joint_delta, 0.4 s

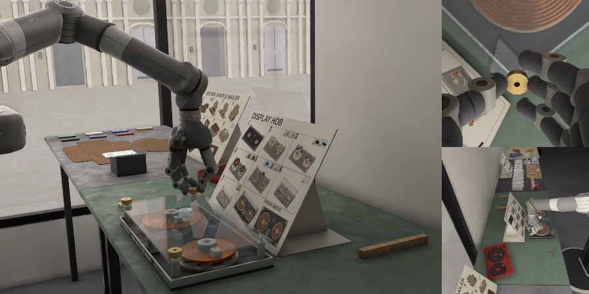R joints -47 73 -66 107 58 74 157, 584 -11 935, 0 0 -100, -63 78 0, 21, tips 0 -21 176, 30 11 176, 0 23 178, -30 13 176. Torso joints 896. Base. Camera -4 -1200 1292, 49 85 -19, 86 -50 -4

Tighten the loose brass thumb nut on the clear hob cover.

R497499500503501499500499t500500500i500500500m500502500r500500500 B500500500
